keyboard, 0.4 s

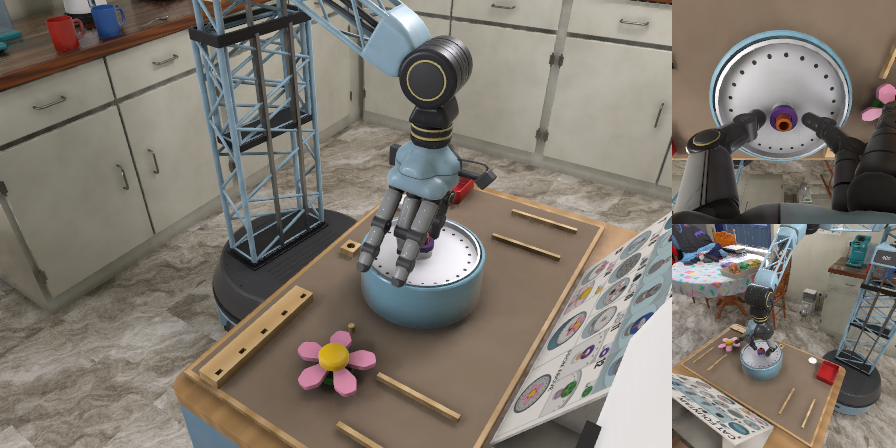R 118 547 725, -3 100 -3, -59 -4 -80, 48, tips 0 -37 176, 30 124 157, 0 35 178, -30 124 157. Camera 666, -2 58 82, 100 4 0

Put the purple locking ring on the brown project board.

> d1 s1 x5 thumb 0 1 0 index 0 1 -1 middle 0 -1 0
